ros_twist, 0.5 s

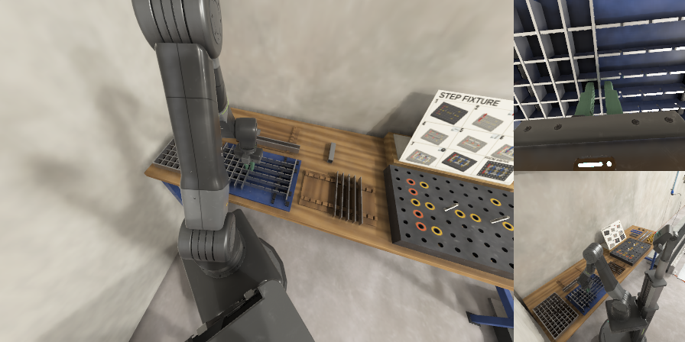R 314 -259 29, -1 0 -100, -76 -65 1, 15. Base. Head -32 54. Camera -107 -40 659, 50 -30 -81, -52 -85 0

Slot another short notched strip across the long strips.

twist: {linear: {x: -0.057, y: -0.046, z: 0.061}, angular: {x: 0.00, y: 0.00, z: 0.00}}
gripper: {position: 0.015}
cmd_vel: {linear: {x: 0.000, y: 0.000}, angular: {z: 0.000}}
head: {pan: 0.00, tilt: 0.00}
